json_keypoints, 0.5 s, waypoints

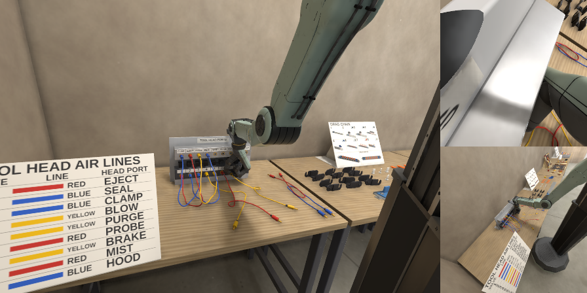R 434 -432 41, 45 24 -86, -66 -56 -50, 0, tips 22 44 127, 24 69 130, 8 54 76, -13 51 68. Base. Camera 103 386 491, 41 -85 -32, -89 -45 6
{"arm": {"points": [379.5, -461.3, 144.3, 440.4, -426.8, 46.4, 427.2, -438.0, 36.3], "thumb": [22.0, 44.1, 127.4], "index": [24.5, 69.0, 130.2], "middle": [8.2, 53.9, 75.9], "ring": [-13.4, 51.5, 67.6]}, "base": [0.0, 0.0, 0.000]}

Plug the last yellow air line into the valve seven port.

{"arm": {"points": [389.5, -468.7, 146.5, 450.7, -434.3, 48.7, 437.3, -445.8, 38.4], "thumb": [26.2, 61.6, 118.0], "index": [28.3, 50.1, 119.1], "middle": [8.2, 53.2, 76.5], "ring": [-13.3, 50.7, 68.2]}, "base": [0.0, 0.0, 0.001]}
